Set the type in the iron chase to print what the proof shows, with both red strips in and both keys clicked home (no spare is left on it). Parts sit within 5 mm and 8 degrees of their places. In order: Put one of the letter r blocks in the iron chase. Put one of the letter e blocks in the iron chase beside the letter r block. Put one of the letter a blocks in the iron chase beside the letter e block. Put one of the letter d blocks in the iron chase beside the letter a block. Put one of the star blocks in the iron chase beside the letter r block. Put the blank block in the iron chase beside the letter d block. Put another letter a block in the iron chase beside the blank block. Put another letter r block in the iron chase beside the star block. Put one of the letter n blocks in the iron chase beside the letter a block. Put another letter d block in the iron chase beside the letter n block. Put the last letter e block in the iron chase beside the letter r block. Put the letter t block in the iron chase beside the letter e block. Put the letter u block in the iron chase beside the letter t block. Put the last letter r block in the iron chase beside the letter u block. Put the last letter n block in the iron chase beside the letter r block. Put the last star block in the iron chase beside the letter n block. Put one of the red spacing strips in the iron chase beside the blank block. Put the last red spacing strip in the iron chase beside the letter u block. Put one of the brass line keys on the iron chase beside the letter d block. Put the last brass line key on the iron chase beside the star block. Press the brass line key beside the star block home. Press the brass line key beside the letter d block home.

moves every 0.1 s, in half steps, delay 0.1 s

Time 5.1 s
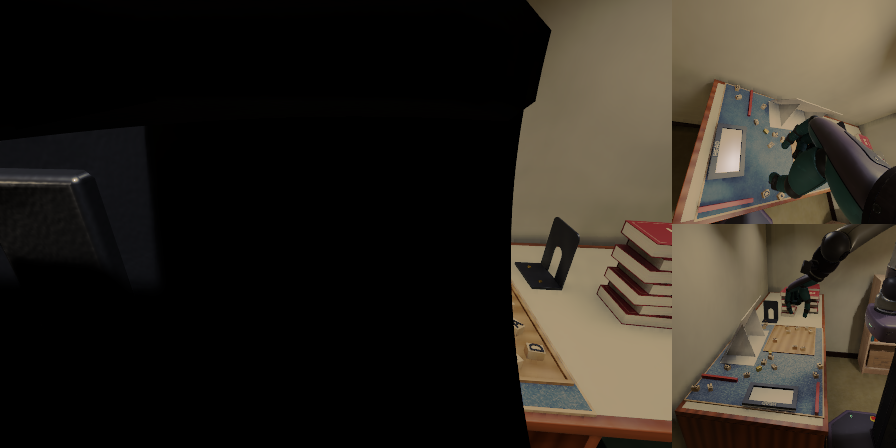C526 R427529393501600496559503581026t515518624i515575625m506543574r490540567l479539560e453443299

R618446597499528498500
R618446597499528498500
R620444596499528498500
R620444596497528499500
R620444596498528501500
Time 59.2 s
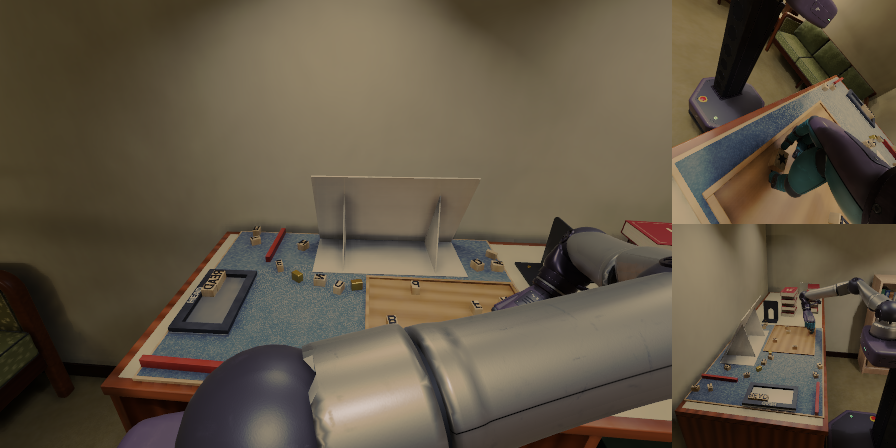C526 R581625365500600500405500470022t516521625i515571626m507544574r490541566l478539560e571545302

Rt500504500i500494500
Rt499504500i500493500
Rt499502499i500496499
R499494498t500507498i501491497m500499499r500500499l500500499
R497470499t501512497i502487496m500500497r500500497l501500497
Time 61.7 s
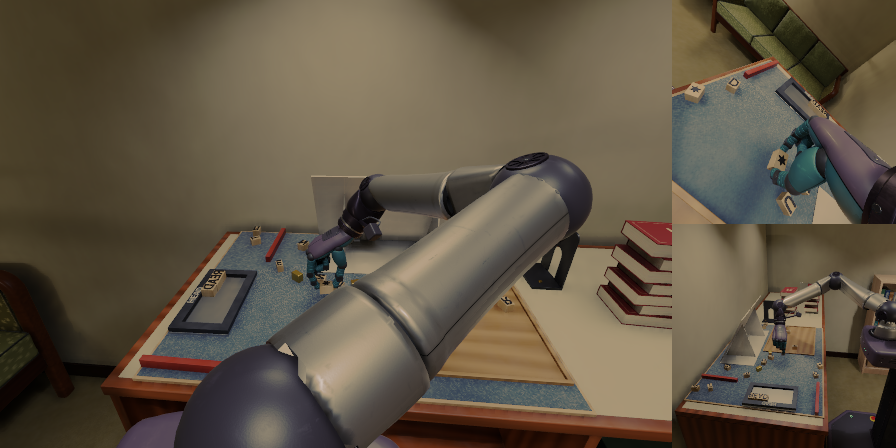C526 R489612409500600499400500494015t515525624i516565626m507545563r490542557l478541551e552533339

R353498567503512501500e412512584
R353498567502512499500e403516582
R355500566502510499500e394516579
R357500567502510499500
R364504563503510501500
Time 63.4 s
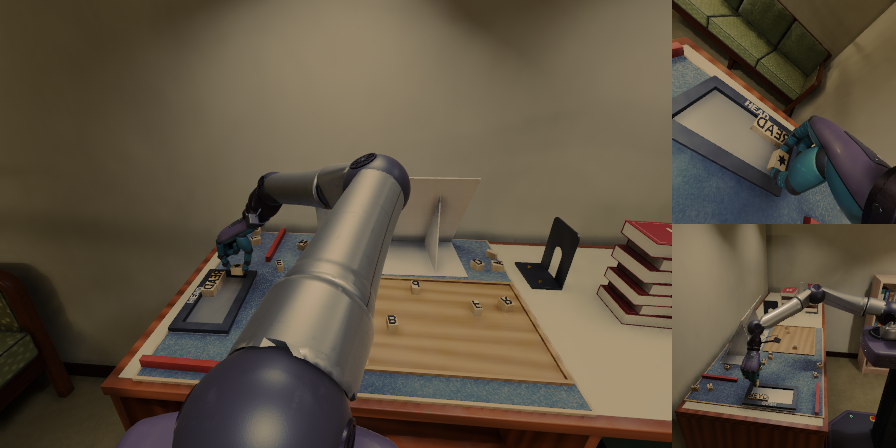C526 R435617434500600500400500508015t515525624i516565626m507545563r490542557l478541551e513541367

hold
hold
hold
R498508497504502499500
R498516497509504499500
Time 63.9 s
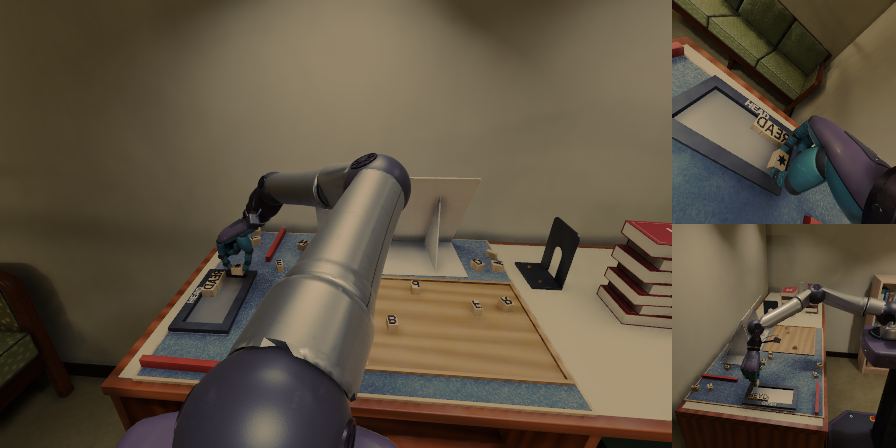C526 R435617435500600500400500508015t516525624i515565625m507545562r490543556l478542550e513541367

R498526497509504499500
R501526497
R503522501
R506512506
R507506507
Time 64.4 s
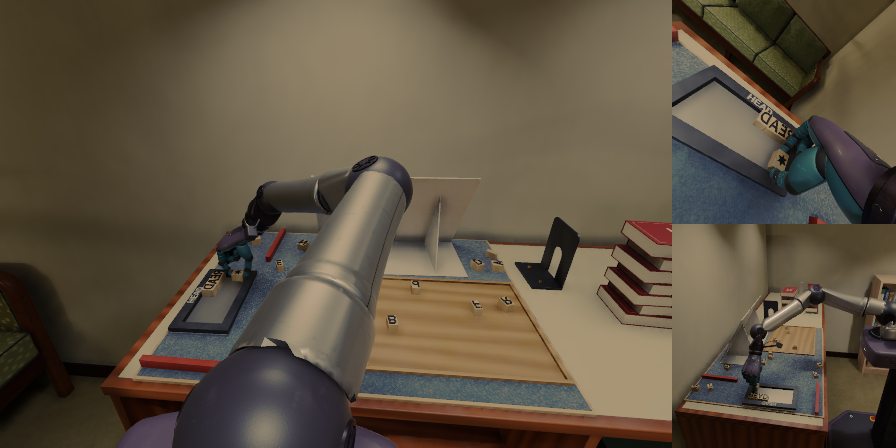C526 R435622435500600504401500510015t516525624i515565625m507545562r490543556l478542550e514542367

hold
R503498501
hold
hold
Rt500507499i501493499
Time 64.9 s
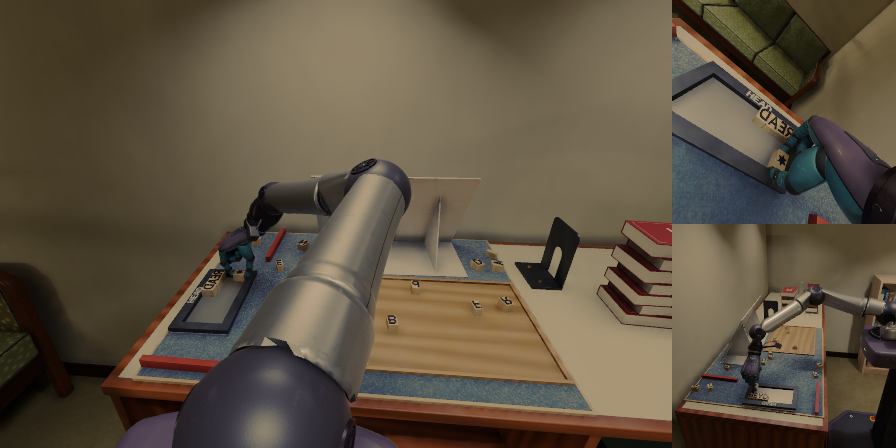C526 R435623436500600504401500510015t516525624i515565625m507545562r490543556l478542550e514543367

R503496498t499500500i500499500
Rt500498500i500502500
R502494499t500496500i500504500
R502480499t500491500i500510500m500500502r500499502l500499501
R503464498i500510500m500499506r500496504l501498505
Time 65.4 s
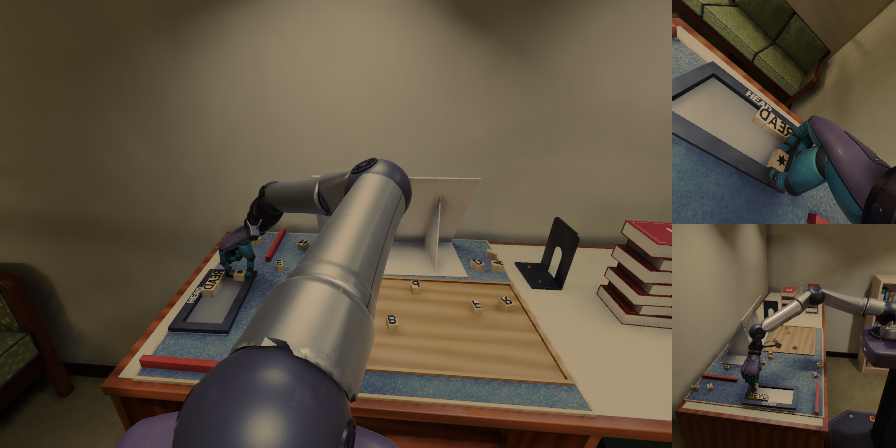C526 R436622436500600504401500510020t516522625i515568626m507545562r490543556l478542550e514543367

R514450496502504499500t499497500i500506500r500499505l500498504
R533448495504508499500m499500506r500499503l501498506
R568460494509516499500m499500506r500501505e557458467
R604476492511524498500l501500504e580462455
R631488488513530498500m500499504l500500502
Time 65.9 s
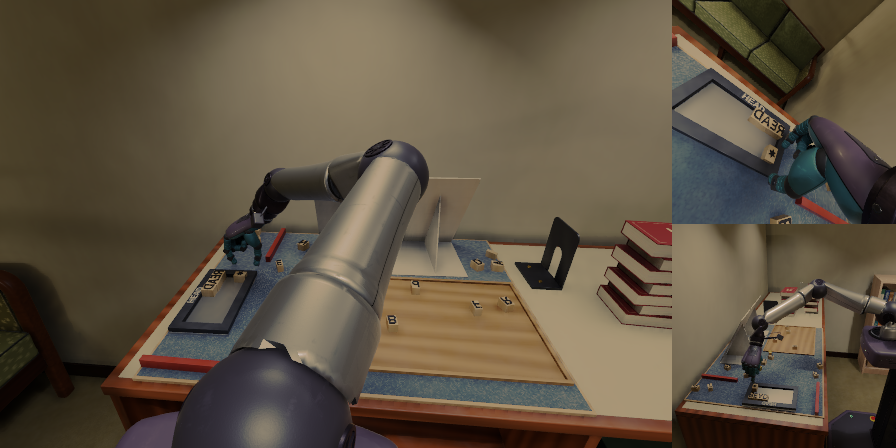C526 R443613436502600507401500517028t515517625i515576626m506544572r490541563l479539557e519535364

R643494488515532497500r500500502l500500502
R646498486516534495500m500500501l500500501
R643500485516532495500
R628500488513530494500r500499501
R609500491509526496500
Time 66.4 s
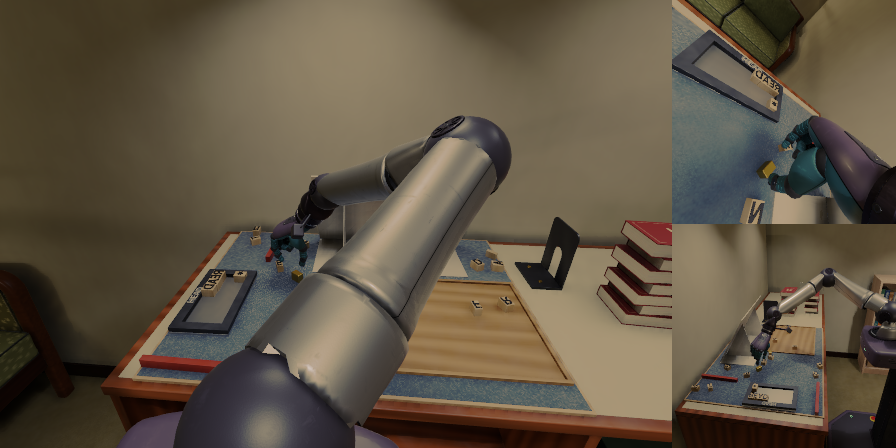C526 R473612434507598518408500540027t515517625i515576626m506543574r490541565l479539560e537525350

R569498493505516497500
R534498494503508498500
hold
R502498499
hold
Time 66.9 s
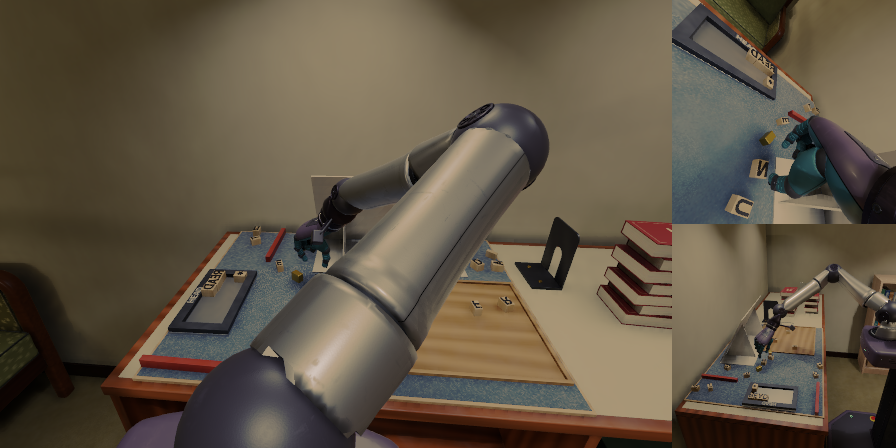C526 R485612433511597520412500548027t515517625i515576626m506543574r490540566l479539560e543521343

hold
hold
hold
R497500499
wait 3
B500499500
B500494500
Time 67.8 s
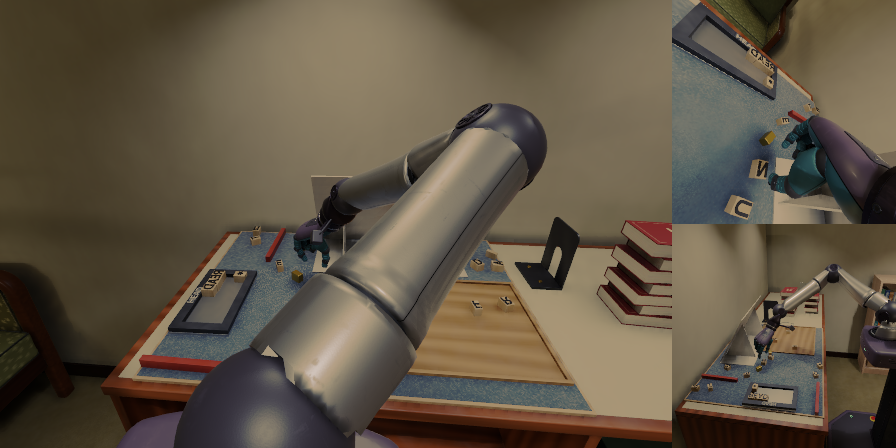C526 R485613433511597520412500548027t515517625i515576626m506543574r490540566l479539560e542521343

R501498497 B500484500
B500471500
B500459500
B501450500
B501444500
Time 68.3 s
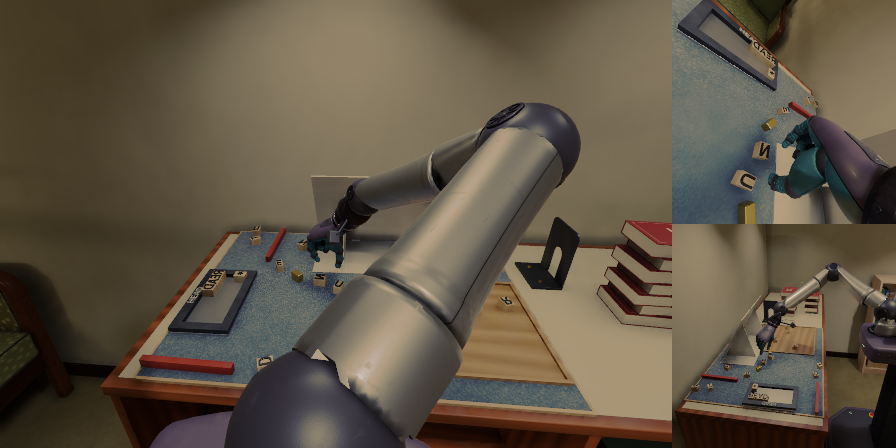C526 R496612432511597520412500548027t515517625i515576626m506543574r490540566l479539560e554521342

B501439500
B501436500
R501498497 B501435500
B501437500
B501442500
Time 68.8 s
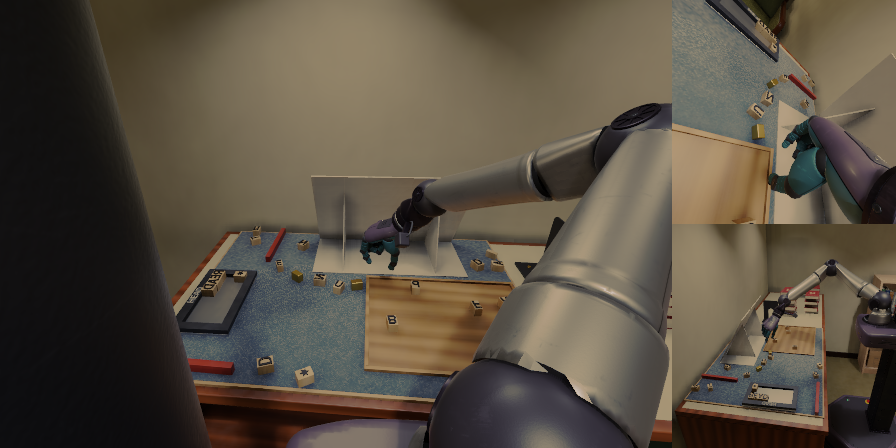C526 R530612429511597520412500548027t515517625i515576626m506543574r490540566l479539560e587521339

B501448500
B500456500
B500466500
B500478499
B500489500
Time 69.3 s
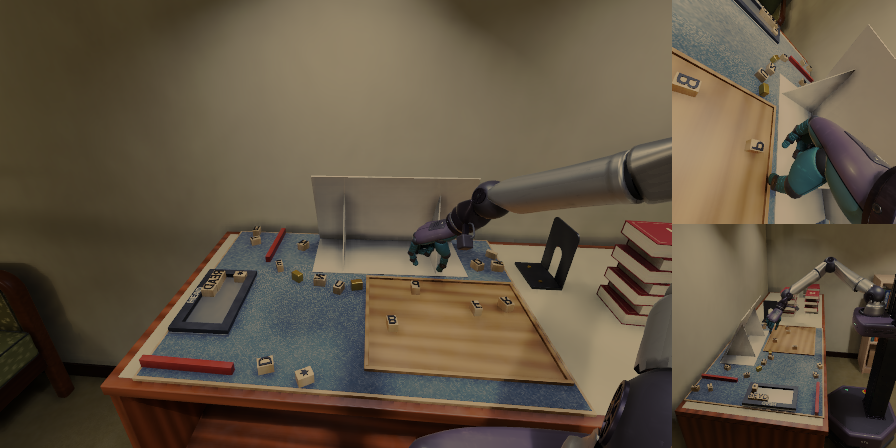C526 R557612427511597520412500548027t515517625i515576626m506543574r490540566l479539560e614521337

hold
hold
hold
hold
R529498497502504499500
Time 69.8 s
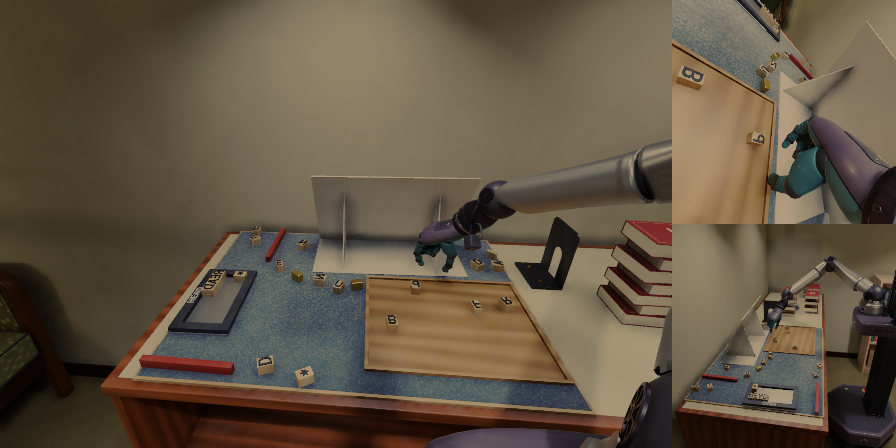C526 R559612426511597520412500548027t515517625i515576626m506543574r490540566l479539560e616521336

R560498501505510497500
R601498513508518495500
R626500528510524493500
R640500550512526492500
R640500568512528492500
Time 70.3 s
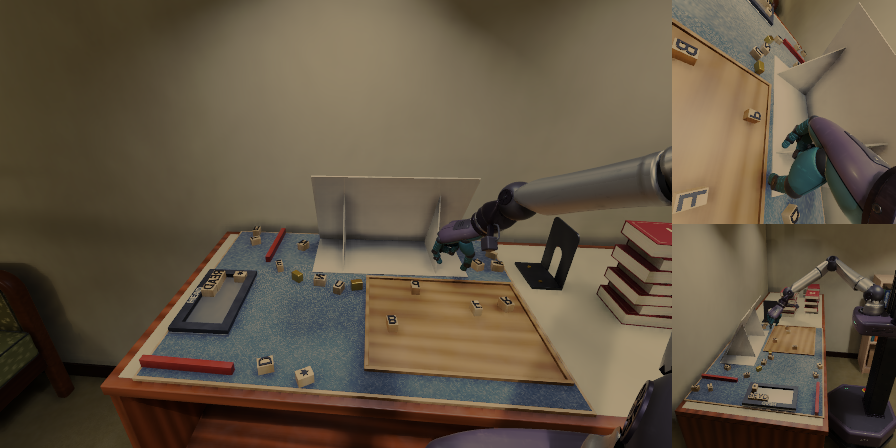C526 R573612429515596523417500556027t515517625i515576626m506543574r490540566l479539560e620520332

R632500588511528491500
R622500602509528492500
R608500614508526490500
R594502618508526490500
R569518598507520493500
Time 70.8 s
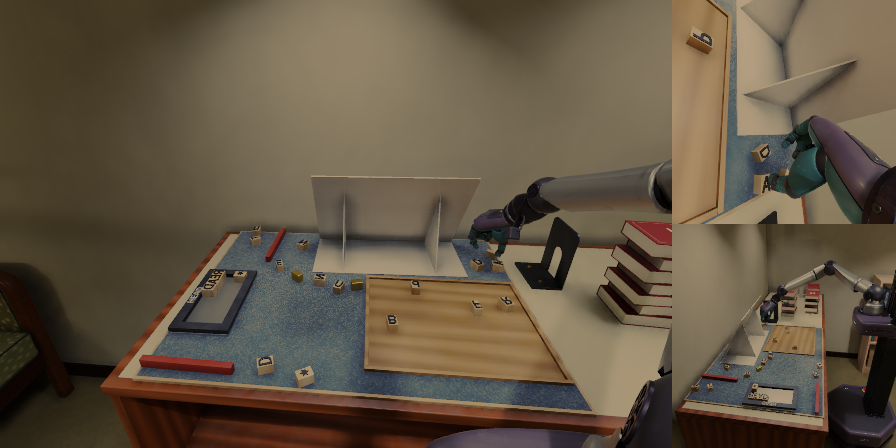C526 R602613448526593525430500572027t515517625i515576626m506543574r490540566l479539560e620529337

R546532570506514494500
R522528538504508495500
R508514516
hold
hold
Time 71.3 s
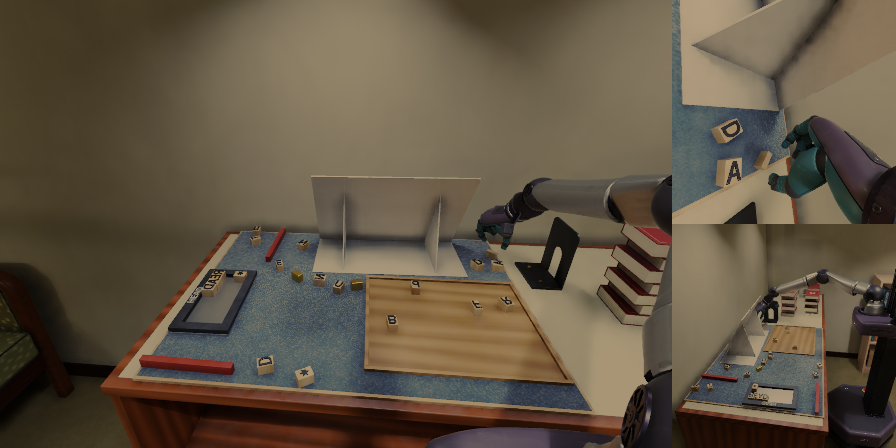C526 R613617463532592525438500578027t515517625i515576626m506543574r490540566l479539560e613540346

hold
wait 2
R497498499
hold
R497498499
hold
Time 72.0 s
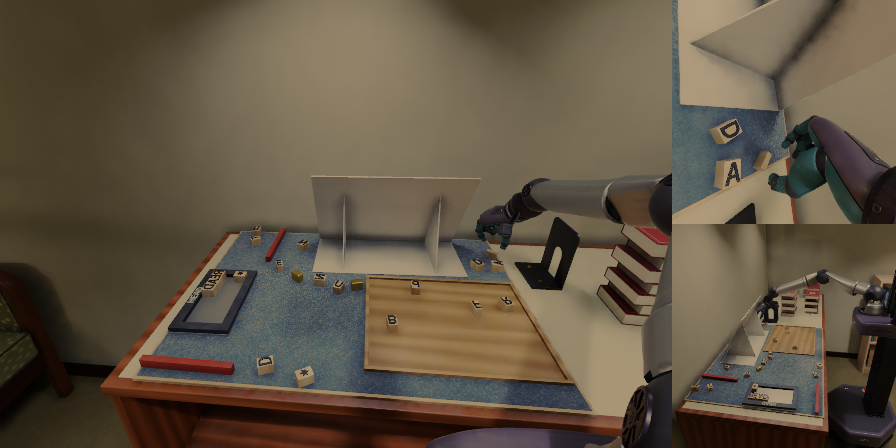C526 R612617463532591525438500579027t515517625i515576626m506543574r490540566l479539560e613540347

hold
R501514497
R499530496
R499542496
R499540496500502500500
R499526496
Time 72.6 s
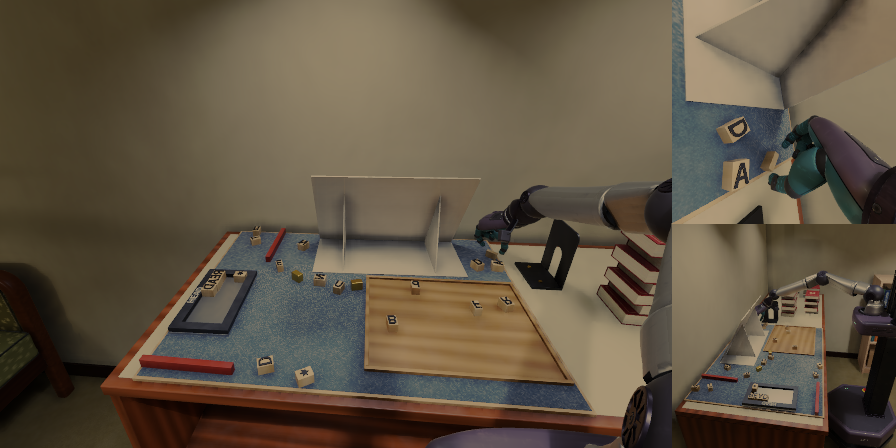C526 R612623463532591525438500579027t515517625i515576626m506543574r490540566l479539560e613543347

hold
R501502497
hold
hold
hold
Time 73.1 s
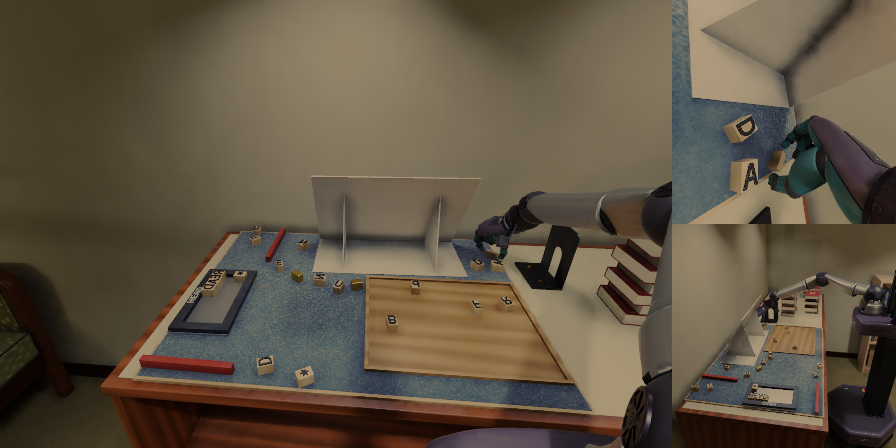C526 R612625463532591525439500579027t515517625i515576626m506543574r490540566l479539560e613544347

hold
Rt500505500i500493500
R499500498
Rt500505500i500492500
Rt500505500i500492500
Rt499505500i500492500
Rt500505500i501492500
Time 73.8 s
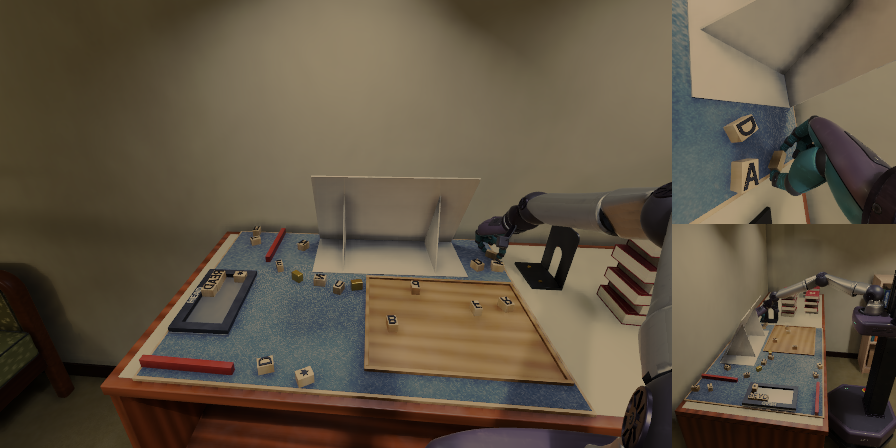C526 R612626463532591525439500579018t515523625i515568626m506543574r490540566l479539560e613545348

Rt500503499i501494498
R499494498t501508498i501490497m500500498r500500498l500500498
R499470498t502514496i502486495m500500497r500500497l501500497
R499442496t502516496e508474490
R494428487500496500500i502486496m500500497r500500497l501501497e512460482
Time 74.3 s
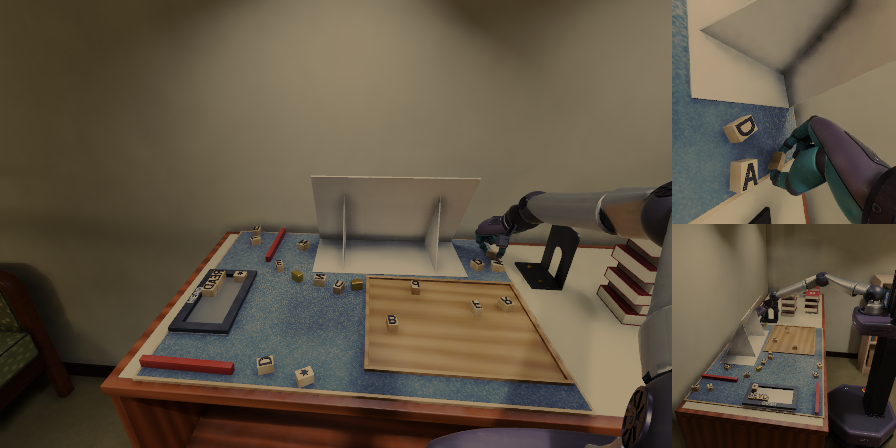C526 R612624463532591525439500579015t515524625i515564626m506544573r490540564l479539558e613544347

R486430471501488502500m500500497r500500497
R463450440501474502500t501514497m500500497l500500498
R442470411500462500500m500500497r500500497l500500498
R415486396500454500500
R398494395500452500500m500500497r499500497l500501498
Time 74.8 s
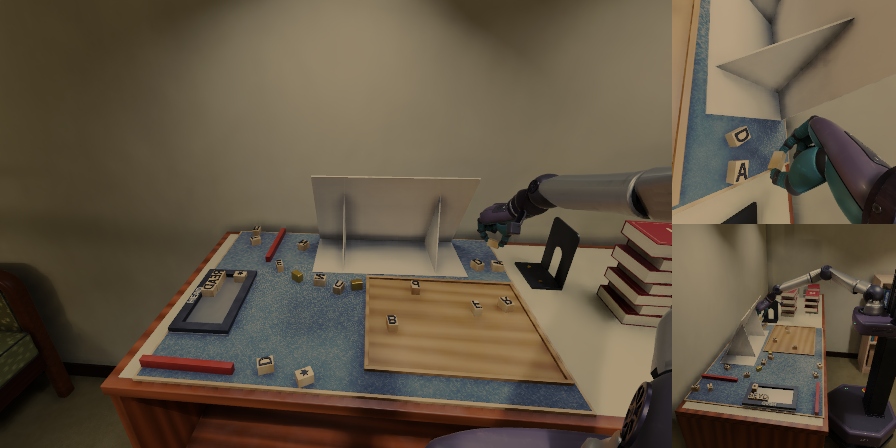C526 R607612454529591529429500571015t515524624i515564626m506544568r491540560l479540555e620534339

R380498404498454501500
R370500415498458501500m500500497r500501498l500501498
R362498428498462501500
R359500437500466500500
R353500448500470500500m500501498r499501499l500501499
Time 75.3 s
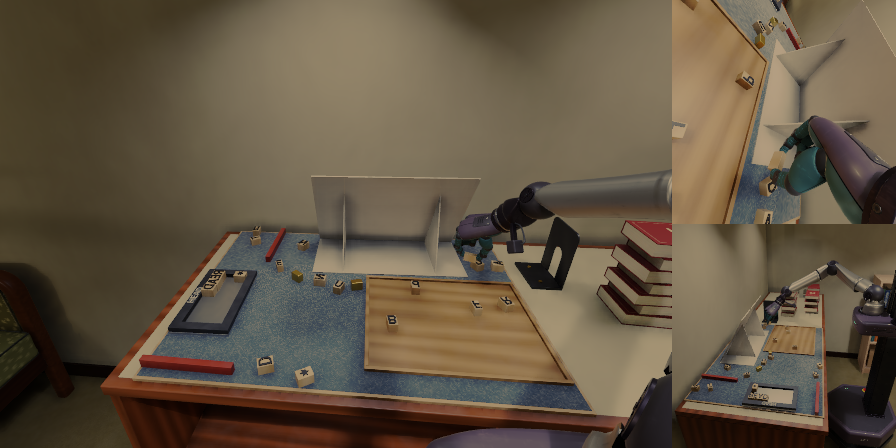C526 R582612435518591537410500544015t515524624i515564626m506544564r490541557l478541552e625528330

R352498456500474500500e464484533
R351498461498478501500e451480542
R349498467498480501500r500502499
R348498473499482503500
R348498475501484502500
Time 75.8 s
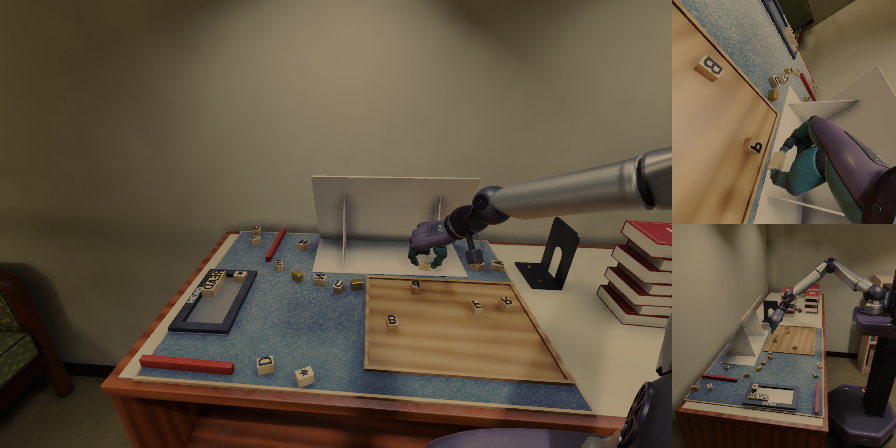C526 R550612426511591539404500526015t515524624i515564626m506545562r490542556l478542551e616522337

R348498480501486502500
R348498483500488500500
R347498485500490500500
R346498488500492500500
R348498487500492500500
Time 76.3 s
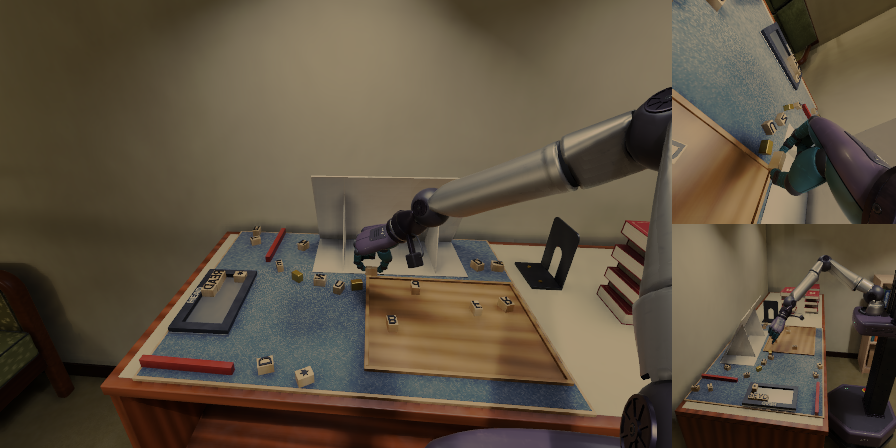C526 R516612422507592540401500516015t515524624i515564626m506545562r490543556l478542551e595516349

R348496487501492502500
R348496490
R348496490503494501500
R348496490
R348498487500496500500
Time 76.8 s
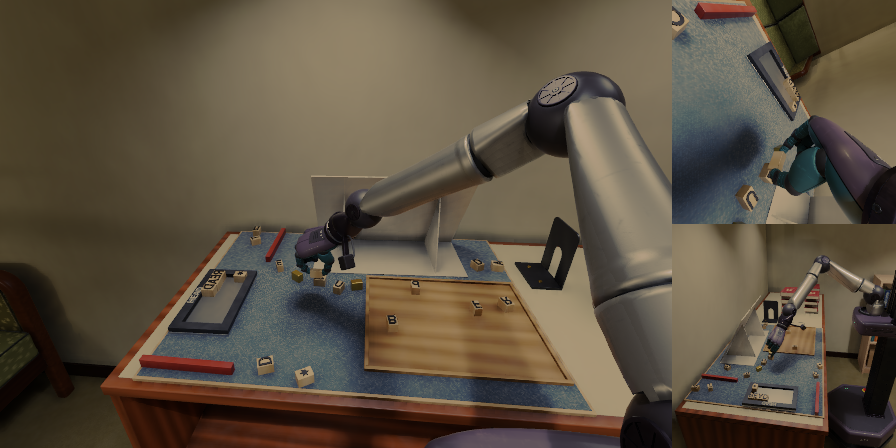C526 R483612421504591540401500511015t515524624i515564626m506545562r490543556l478542551e567514356

R348496487
R348496487500498500500
R348496487
R350498486503498501500
R353500484
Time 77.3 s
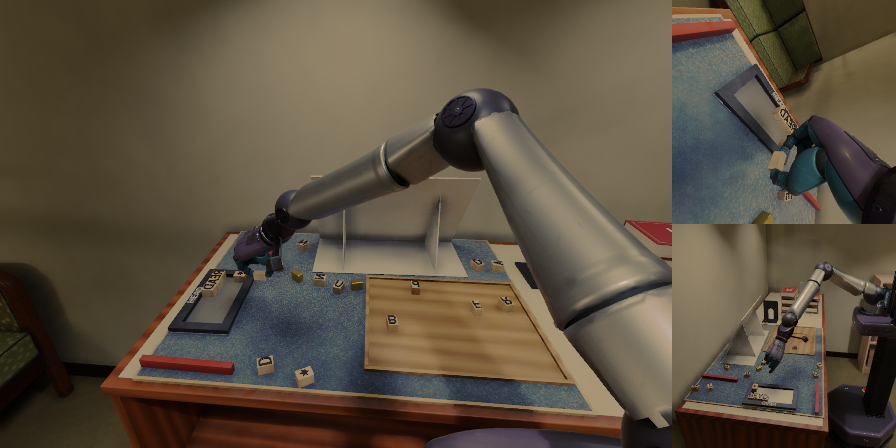C526 R449612419504592540400500509015t515524624i515564626m506545562r490543556l478542551e539519356

R359502482
R389518484
R426532486
R464530492
hold
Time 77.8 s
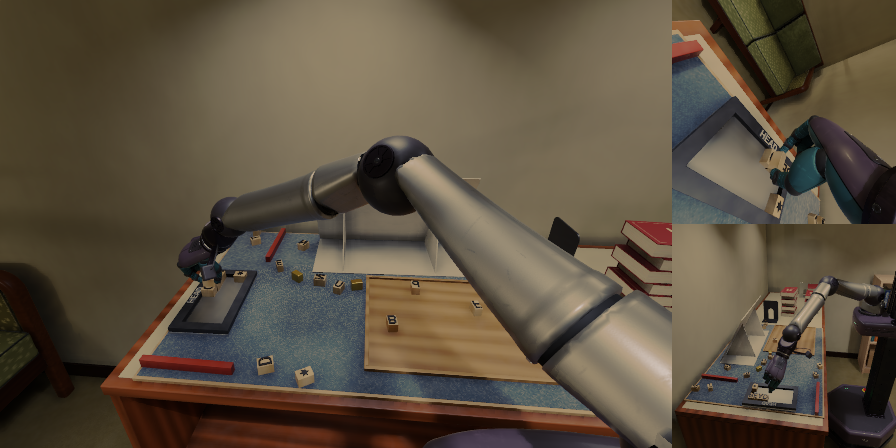C526 R422615416504592540400500509015t515524624i515564626m506545562r490543556l478542551e517532352

hold
hold
hold
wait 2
R505498497
hold
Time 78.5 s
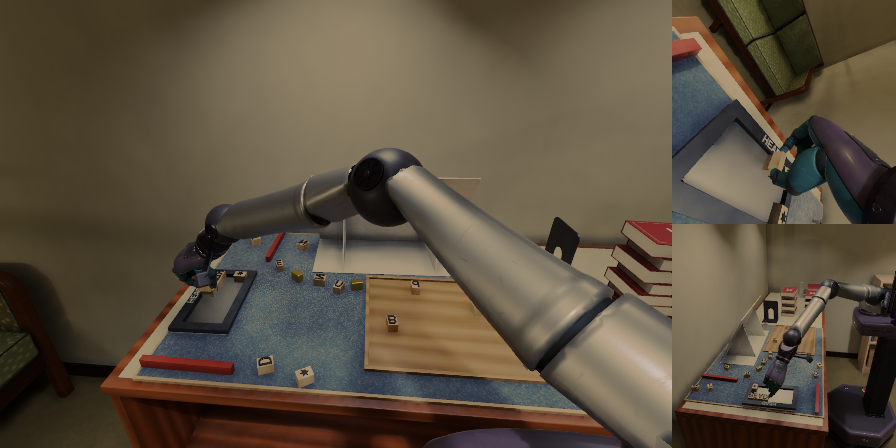C526 R420617416503591541400500509015t515524624i515564626m506545562r490543556l478542551e515535351

hold
R503496498
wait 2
R499506498496500501500
R497516499491500501500
R497526499491500501500
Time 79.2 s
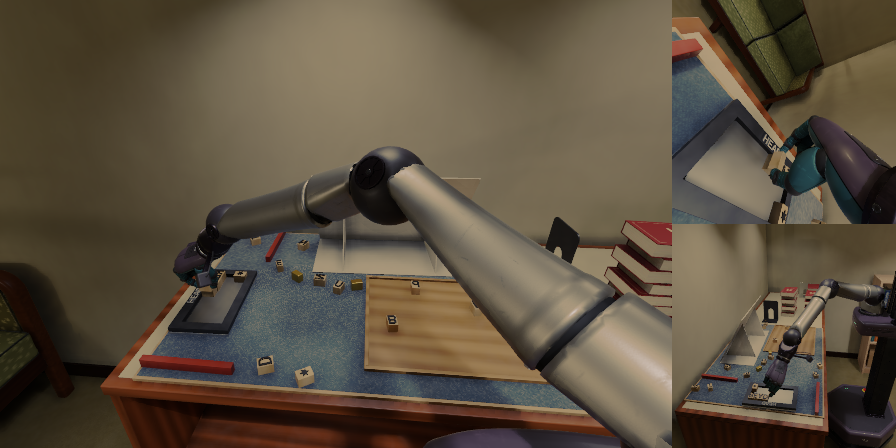C526 R420617415503592540400500509015t515524624i515564626m506545562r490543556l478542551e516535352

R500526500
R501520502
R499512506
R499504506
R499500506
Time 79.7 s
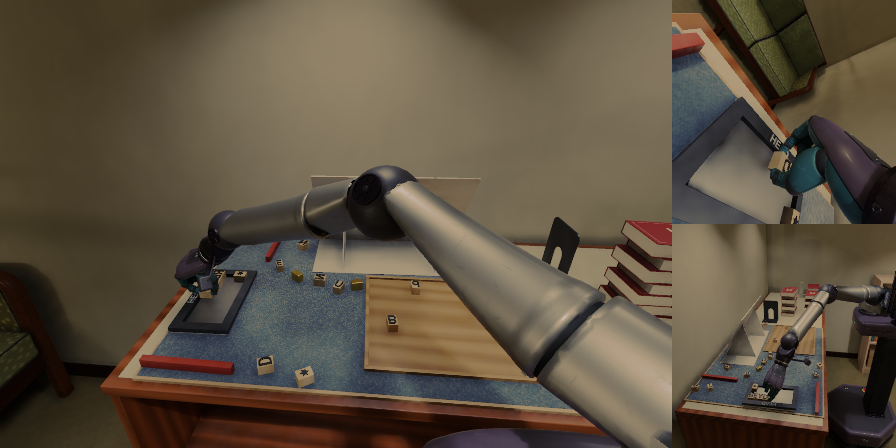C526 R419622416503593536400500509015t515524624i515564626m506545562r490543556l478542551e515541353

hold
R500498500
hold
hold
hold
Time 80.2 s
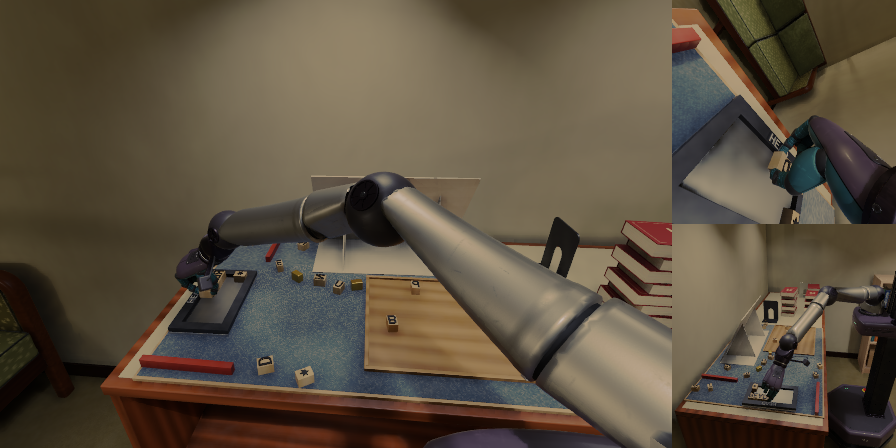C526 R419623417503593536400500509015t516524624i515564626m506545562r490543556l478542551e514543352

R502496499t500507498i501493498
Rt499500500i500499500
Rt500498500i500502500
R503492498t500496500i500504500
R503480498t500491500i500513500m500500502r500499502l500499501
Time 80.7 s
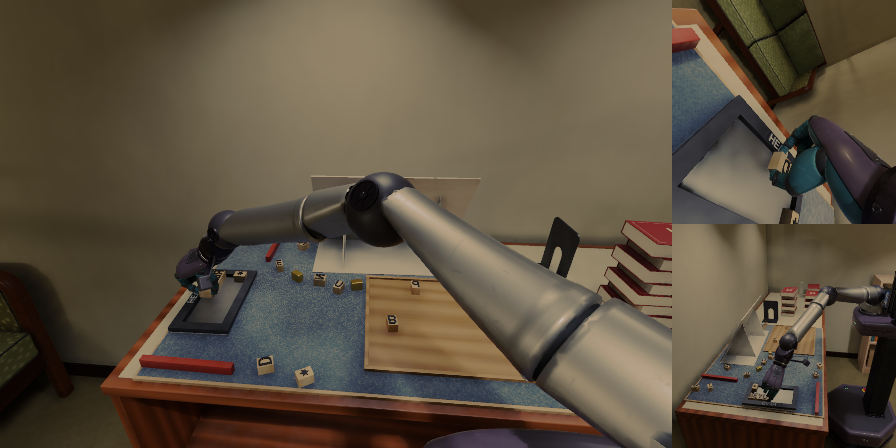C526 R419622417503593536400500509018t516522625i515565626m506545562r490543556l478542551e514543352

R505464497i500512500m500497504r500496503l501497503e505486504
R516450495t500498500i500507499m500498508r500499505l500499504e519468507
R536444496m500498508r500499504l500499503
R573454495497502499500m500500506r500500507l501499506
R610468493m500501504r500499505
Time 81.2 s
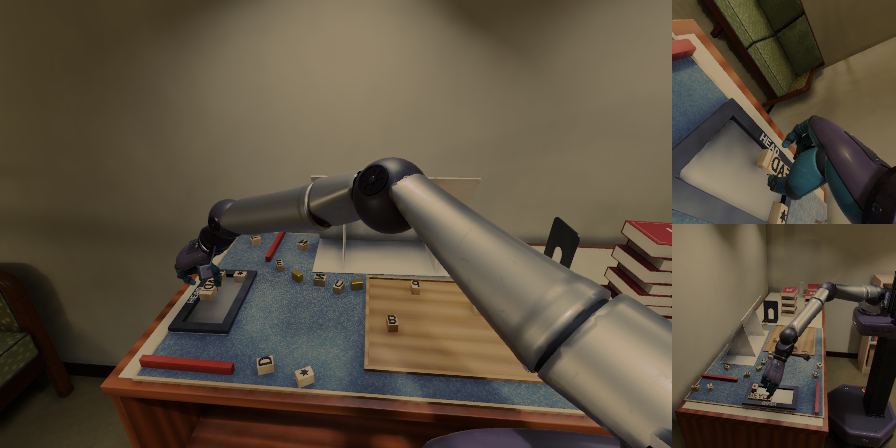C526 R421615417503593537400500509028t516516624i515576625m506542570r490541560l478540554e518537353

R639482493496504501500r500500504
R653490493496506501500
R657492495496506501500t499501500r500500501
R656494498496506501500
R656494501494504499500
